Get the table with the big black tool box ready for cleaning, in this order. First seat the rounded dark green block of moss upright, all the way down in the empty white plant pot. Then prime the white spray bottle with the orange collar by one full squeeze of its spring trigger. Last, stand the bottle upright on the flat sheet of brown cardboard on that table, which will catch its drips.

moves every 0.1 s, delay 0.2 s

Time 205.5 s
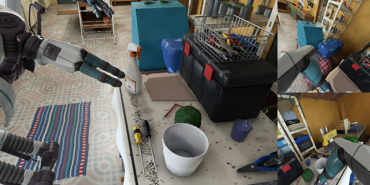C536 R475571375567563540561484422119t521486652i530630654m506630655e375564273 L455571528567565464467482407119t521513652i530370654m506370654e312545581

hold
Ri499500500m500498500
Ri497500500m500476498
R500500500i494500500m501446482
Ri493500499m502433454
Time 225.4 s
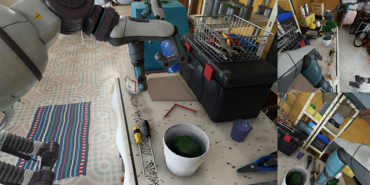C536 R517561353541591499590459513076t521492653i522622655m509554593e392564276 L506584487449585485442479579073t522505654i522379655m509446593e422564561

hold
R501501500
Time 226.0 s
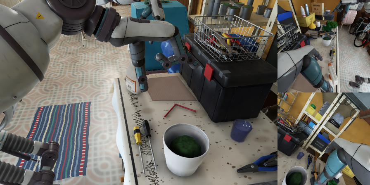C536 R517561353541591499590460513076t521492653i522622655m509554593e392564277 L507584487449585485442479579073t522505654i522379655m509446593e422564561

L488517499t499500500i500501500m499500500
L483525498499499500500t500499500i500501500
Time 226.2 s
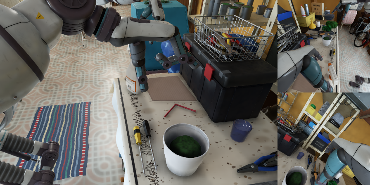C536 R517561353541591499590460513076t521492653i522622655m509554593e392564277 L506585487449585485442479579073t522505654i522379655m509446593e422564561

L481529497t500494501i500506501m500500498
L482529496t500487502i500512502m501501496
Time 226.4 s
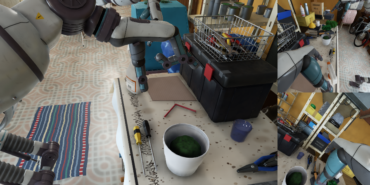C536 R517561353541591499590460513076t521492653i522622655m509554593e392564277 L504588487449585485442479579070t522504654i522381655m509446592e421566564

L485525496t500487501i500512501
L488519496t500492501i500507501m500500496
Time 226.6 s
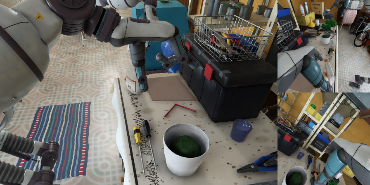C536 R517561353541591499590459513076t521492653i522622655m509554593e392564276 L500594486449585484441479578069t522503654i522382655m508446592e417568568

L492513497t500500499i500501500m500500496
Lt500513498i500486498m500499505
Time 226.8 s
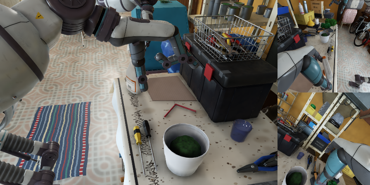C536 R517561353541591499590459513076t521492653i522622655m509554593e392564277 L497600485449585484441479578055t522494655i522391657m509446589e415570571

hold
L500500500i500488497
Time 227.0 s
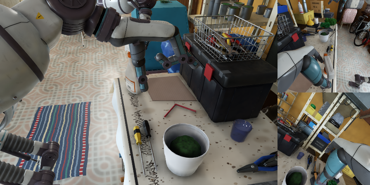C536 R517561353541591499590460513076t521492653i522622655m509554593e392564277 L495603485449585484441480578052t522491655i522393657m509446587e414571573

Li500497499
Li500501500
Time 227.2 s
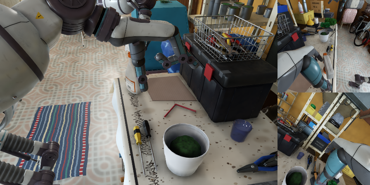C536 R517561353541591499590459513076t521492653i522622655m509554593e392564277 L495603485449585484441480578067t522501654i521382655m509446592e414571573

hold
L499499500
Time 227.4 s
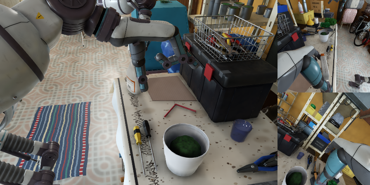C536 R517561353541591499590460513076t521492653i522622655m509554593e392564277 L495603485449585484441480578072t522504653i521379654m509445593e414571573

hold
Li500501500
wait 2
Lt500497500i500504500
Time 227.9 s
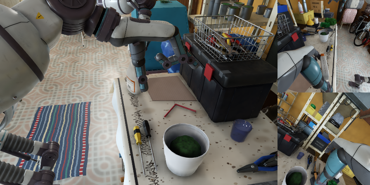C536 R517561353541591499590460513076t521492653i522622655m509554593e392564277 L494603485449585484441480578071t522504653i521380654m509445593e414571573

Lt500496500i500506500
Lt500496500i500501500
Lt499496500
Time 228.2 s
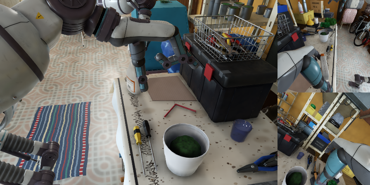C536 R517561353541591499590460513076t521492653i522622655m509554593e392564277 L494603485449585484441480578071t522504653i521380654m509445593e414571573

Lt499496500
Lt499496500
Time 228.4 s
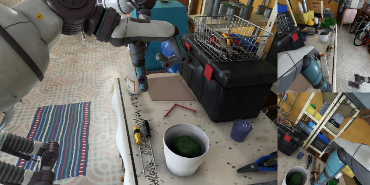C536 R517561353541591499590460513076t521492653i522622655m509554593e392564277 L494603485449585484441480578066t522500653i521383654m509445593e414571573

Lt500496500
Lt500496500
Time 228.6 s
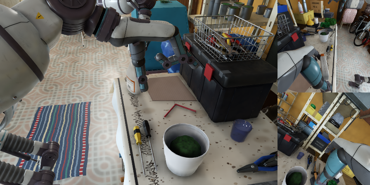C536 R517561353541591499590460513076t521492653i522622655m509554593e392564277 L494603485449585484441480578063t521496653i521381654m509445593e414571573

Lt500496500
Lt500497500
Lt500497500
Lt500497500
Lt500497500
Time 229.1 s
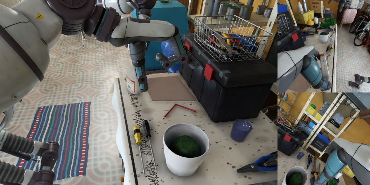C536 R517561353541591499590460513076t521492653i522622655m509554593e392564277 L494603485449585484441480578058t521492653i521381654m509445593e414571573

Lt500497500
Lt500497500
Lt500497500
hold
Lt500497500
hold
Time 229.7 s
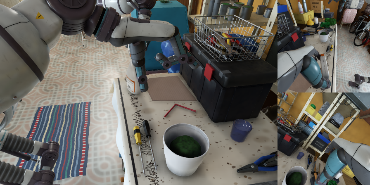C536 R517561353541591499590460513076t521492653i522622655m509554593e392564277 L494603485449585484441480578055t521488653i521381654m509445593e414571573

hold
Lt500499500i500506501
Lt501489499i501517502m500500497
Lt501478497i502527501m500501496
Lt501473496i502529501
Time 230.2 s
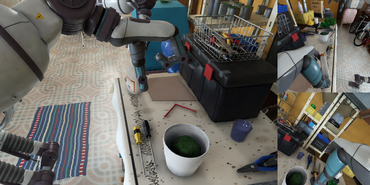C536 R517561353541591499590460513076t521492653i522622655m509554593e392564277 L494603485449585484441480578052t521486653i521382654m509445593e414571573

Lt501473496i502528500m500500496
Lt501473495i502526499m500500496
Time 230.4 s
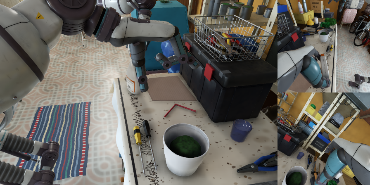C536 R517561353541591499590460513076t521492653i522622655m509554593e392564277 L494603485449585484441479578047t522484653i521387655m509446590e414571573

Lt501473496m500500496
Li503525499m500500496
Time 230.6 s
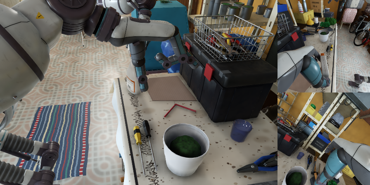C536 R517561353541591499590460513076t521492653i522622655m509554593e392564277 L494603485449585484441479578044t522482653i521390655m509446588e414571573

hold
Lt500486498i502514500m500500499
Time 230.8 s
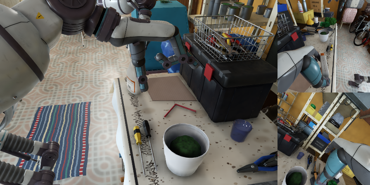C536 R517561353541591499590460513076t521492653i522622655m509554593e392564277 L494603485449585485441479578043t522481653i520390655m509446585e414571573

Lt500499500i500501500m500500502
Lt500501500i499500500
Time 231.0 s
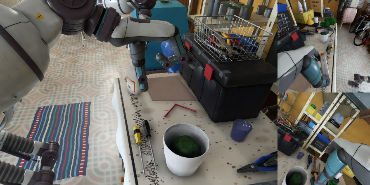C536 R517561353541591499590460513076t521492653i522622655m509554593e392564277 L494603485449585485441478578043t523481653i521390655m509446583e414571573

Li500502501
Lt501499500i500504501
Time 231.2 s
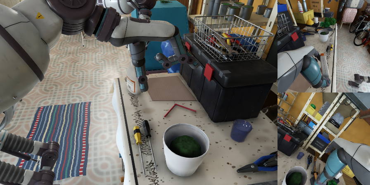C536 R517561353541591499590460513076t521492653i522622655m509554593e392564277 L494603484449585484441479578049t522484653i521385654m509446585e414571573

hold
Lt501502500i500502501
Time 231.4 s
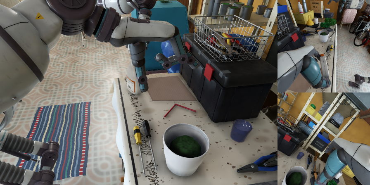C536 R517561353541591499590460513076t521492653i522622655m509554593e392564277 L494603484449585484441480578051t522485653i520383654m509446585e414571573

Lt500510500i500498501m500500503
Lt500519499i501492499m500500505
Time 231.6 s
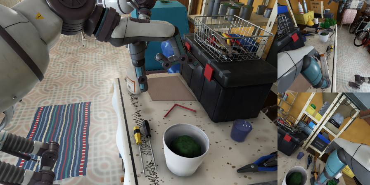C536 R517561353541591499590459513076t521492653i522622655m509554593e392564277 L494603484450585484441480578051t522486653i521383655m509446586e414571573

Lt499519499i501490497m500500506
Lt499511500i501491497
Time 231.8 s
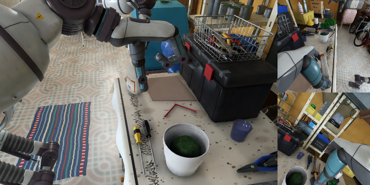C536 R517561353541591499590460513076t521492653i522622655m509554593e392564277 L494603485450585484441480578058t522491653i521380655m509446587e414571573

Lt499503500i501492497
Li501497500m500500501
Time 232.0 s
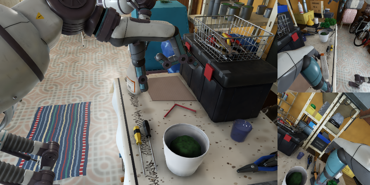C536 R517561353541591499590460513076t521492653i522622655m509554593e392564277 L494603485449585484441480578074t522505653i521374653m509446591e414571573

Lt500499500i500502501
Li499505502
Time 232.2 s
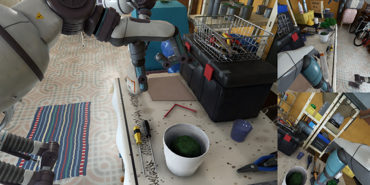C536 R517561353541591499590460513076t521492653i522622655m509554593e392564277 L494603485449585484441480578078t521506653i522369652m509446592e414571573

Li499506502
hold
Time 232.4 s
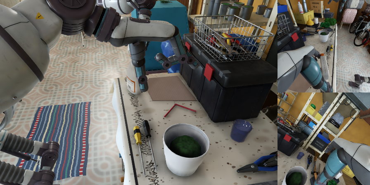C536 R517561353541591499590460513076t521492653i522622655m509554593e392564277 L494603485449585484441480578076t521505653i522371653m509446592e414571573

hold
L502496500
L506490501i501499500
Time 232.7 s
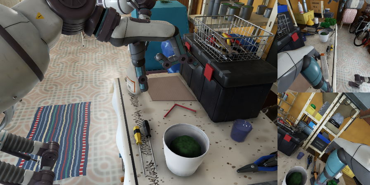C536 R517561353541591499590460513076t521492653i522622655m509554593e392564277 L494603485449585484441480578075t521505653i521374654m509446592e414571573

L510482503
L515475505
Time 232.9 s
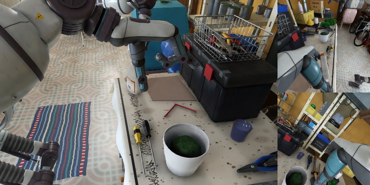C536 R517561353541591499590459513076t521492653i522622655m509554593e392564277 L495603485449585484441480578075t521505653i521374654m509446593e414571573

L516473505
L513479503i500501500
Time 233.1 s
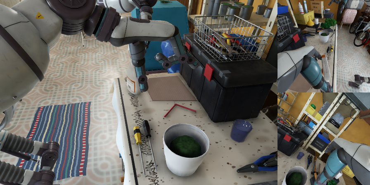C536 R517561353541591499590460513076t521492653i522622655m509554593e392564277 L497599485449585484441480578075t521505653i522374654m509446593e415570571

L508487502i499502500
Li499502500
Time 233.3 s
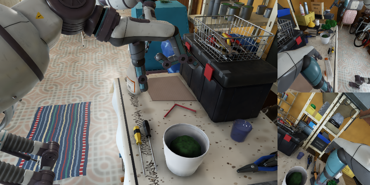C536 R517561353541591499590459513076t521492653i522622655m509554593e392564277 L500593486449585484441480578075t521505653i522373654m509446593e417567568

Li500502500
L500500500i500503500
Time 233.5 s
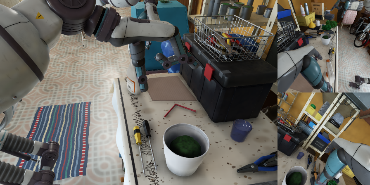C536 R517561353541591499590460513076t521492653i522622655m509554593e392564277 L502590487449585484441480578075t521505653i522375654m509446593e418566566

hold
L499499500500498499500t500496500i500504500
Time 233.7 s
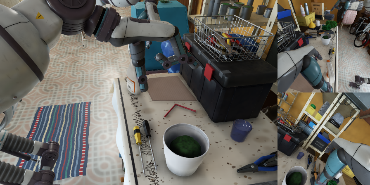C536 R517561353541591499590460513076t521492653i522622655m509554593e392564277 L502590487449585484441480578074t521505653i521377654m509446593e419566566

L497497502499493499500t500492500i500507500
L494494504497485498500t500490500i500509500e478501520
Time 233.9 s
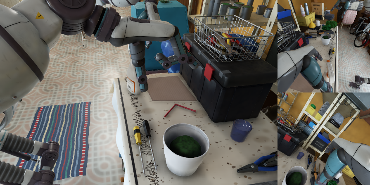C536 R517561353541591499590459513076t521492653i522622655m509554593e392564277 L502590487449585484441480578073t521505653i521379654m509446593e419566566

R499499501 L491492506496477497500t500490500i500510500e465500529
L488491507496472496500t500489500i500510500e456498532
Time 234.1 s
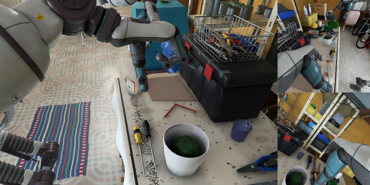C536 R517561353541591499590460513076t521492653i522622655m509554593e392564277 L502589487451585481438480576067t521501653i521382654m509446593e417565567

L487490507495470495500t500489500i500511500
L486493506495469495500t500489500i500511500
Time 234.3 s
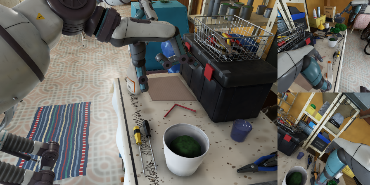C536 R517561353541591499590460513076t521492653i522622655m509554593e392564277 L501588488456585472426483565058t521495653i521389654m509446593e410566573

L486494506495469495500t500490500i500511500
L486497505495469495500t500491500i500511500
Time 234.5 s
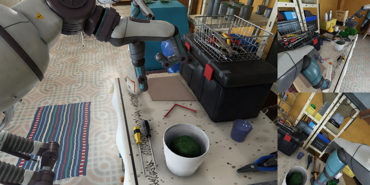C536 R517561353541591499590459513076t521492653i522622655m509554593e392564277 L498585489469585458410488543045t521487653i521397654m509446593e400565579

L487500505495470496500t500492500i500504500
L488503504496473496500t500498500i500504500
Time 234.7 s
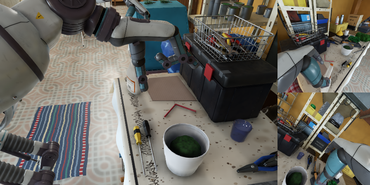C536 R517561353541591499590459513076t521492653i522622655m509554593e392564277 L496584490482585450403492522035t521481653i521404654m509446593e389563585

L490504502497478496500t500498500e472495507
L491506501497479497500t500498500i500504500e479495504
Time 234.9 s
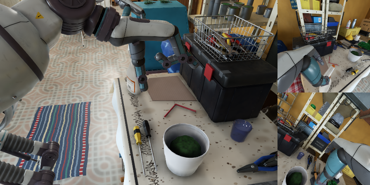C536 R517561353541591499590459513076t521492653i522622655m509554593e392564277 L494584491496583444400495501029t521476653i522407654m509446593e380561588

L491510501497477497500t500501500i500500501
L493514498497476497500t500499500i500501500
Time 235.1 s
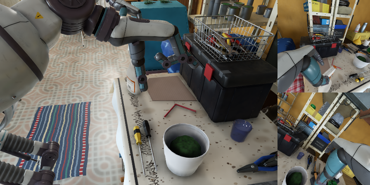C536 R517561353541591499590459513076t521492653i522622655m509554593e392564277 L492585491507581442401498485028t521476653i522409654m509446593e373560589

L497519492498479497500i500499500
L502522487498485498500i500501500
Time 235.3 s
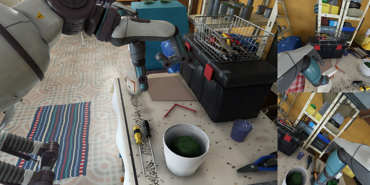C536 R517561353541591499590460513076t521492653i522622655m509554593e392564277 L491587491519580442405499468027t521475653i522409655m509446593e369558590

L506521487499491499500
L506516490500496500500
